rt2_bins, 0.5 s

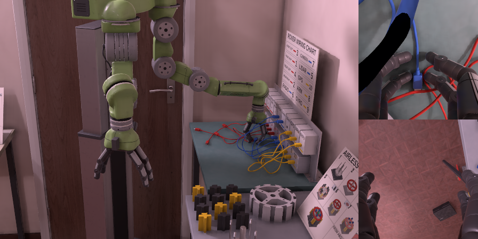R 297 -617 297, 0 0 -100, 100 7 0, 126, tips 18 -74 147, 18 74 147, -18 74 147, -18 -74 147. L 473 401 17, -2 -9 -100, -100 4 1, 20, tips 19 18 147, 18 -18 146, -18 -18 147, -18 18 146. Base. Camera 847 -1629 918, -33 87 -37, 93 36 1

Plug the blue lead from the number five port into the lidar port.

0 128 128 128 128 128 128 0 128 128 128 128 128 128 128 128 128 128 128 128 128 128 128 128 128 128 236 128 122 128 128 131 128 128 132 128 128 124 128 128 128 128
